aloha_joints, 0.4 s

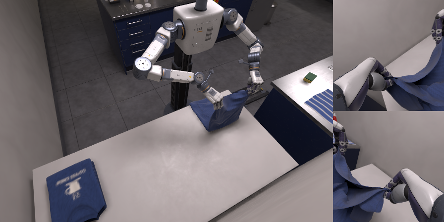R joints 83 54 -104 122 22 -42 86, 539 -105 303, 22 30 -93, 91 28 30, 1, tips 15 34 126, 21 49 125, 3 51 126, -12 47 122, -28 49 110. L joints 28 46 -38 124 30 -60 46, 534 135 301, 23 -28 -93, -93 20 -30, 0, tips 14 -38 125, 20 -51 126, 4 -50 125, -13 -47 122, -28 -49 109. Torso joints 861. Base. Camera 1020 -689 1183, -53 25 -81, 43 90 0
[0.486, 0.795, -0.656, 2.168, 0.519, -1.055, 0.805, 0.00, 0.014, -0.038, 0.125, 0.020, -0.051, 0.126, 0.004, -0.050, 0.125, -0.013, -0.047, 0.122, -0.028, -0.049, 0.109, 1.456, 0.947, -1.815, 2.129, 0.387, -0.730, 1.506, 0.02, 0.015, 0.034, 0.126, 0.021, 0.049, 0.125, 0.003, 0.051, 0.126, -0.012, 0.047, 0.122, -0.028, 0.049, 0.110, 0.861, 0.000, 0.000, 0.000]

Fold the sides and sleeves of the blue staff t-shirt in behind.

[0.514, 0.781, -0.661, 2.134, 0.539, -1.059, 0.786, 0.00, 0.017, -0.057, 0.119, 0.020, -0.040, 0.122, 0.004, -0.047, 0.123, -0.013, -0.046, 0.122, -0.028, -0.049, 0.109, 1.465, 0.933, -1.814, 2.096, 0.420, -0.710, 1.489, 0.00, 0.017, 0.055, 0.119, 0.020, 0.040, 0.121, 0.004, 0.047, 0.123, -0.012, 0.048, 0.122, -0.028, 0.050, 0.110, 0.861, 0.000, 0.000, 0.000]
